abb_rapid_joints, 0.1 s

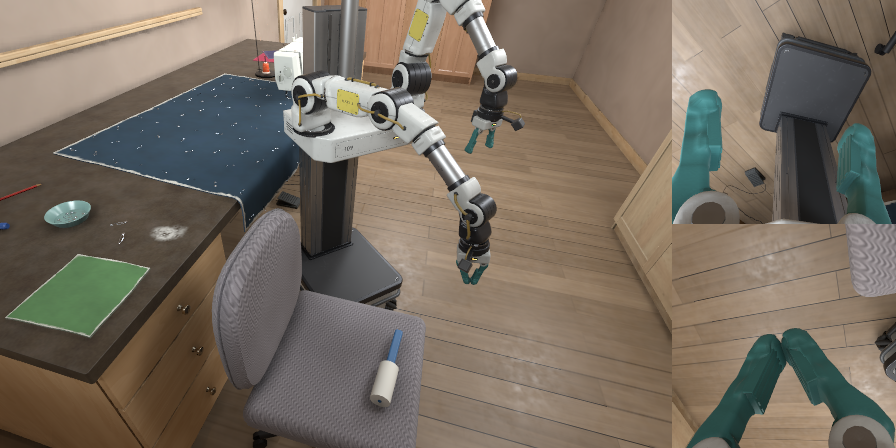R joints -16 76 -3 49 3 43 59, 629 -28 755, 20 5 -98, -69 -70 -17, 0. L joints -5 4 -13 130 1 46 -9, 359 222 945, 0 0 -100, 0 -100 0, 72. Torso joints 614. Camera 993 -661 1410, -67 42 -62, 50 87 4
T_ROB_R: MoveAbsJ [-16.1,76.2,-2.7,48.5,3.1,43.4,58.9], vmax, fine, tool0;
T_ROB_R: g_MoveTo 0.0;
T_ROB_L: MoveAbsJ [-5.1,3.6,-13.5,130.4,1.1,46.2,-9.1], vmax, fine, tool0;
T_ROB_L: g_MoveTo 72.0;
Set_torso [614.3];

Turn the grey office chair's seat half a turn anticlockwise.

T_ROB_R: MoveAbsJ [-16.1,76.2,-2.7,48.5,3.0,43.4,59.0], vmax, fine, tool0;
T_ROB_R: g_MoveTo 0.1;
T_ROB_L: MoveAbsJ [-5.3,3.5,-13.7,130.5,1.1,46.1,-9.1], vmax, fine, tool0;
Set_torso [588.7];
